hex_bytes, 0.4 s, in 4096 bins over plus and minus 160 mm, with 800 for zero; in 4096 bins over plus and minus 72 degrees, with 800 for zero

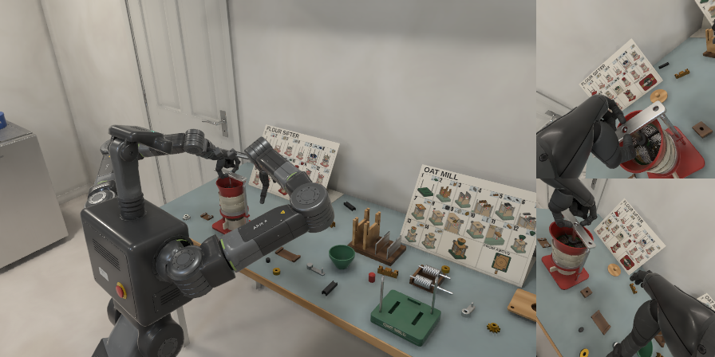R -38 719 1298, -2 100 -1, 34 1 94, 96, tips 13 -27 114, 21 122 114, 4 122 115, -13 123 111, -29 119 91. L -188 748 1502, 12 99 8, -69 14 -71, 11, tips 16 -28 108, 18 -63 108, 6 -45 62, -10 -43 56, -22 -42 51. Base. Camera 991, -3 46 89, 100 6 0

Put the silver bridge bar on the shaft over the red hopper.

8008008008008008000008008008008008008008008008008008008008008008008137F9819800800800FFF800800800800800800800800800800800800800800800800800800
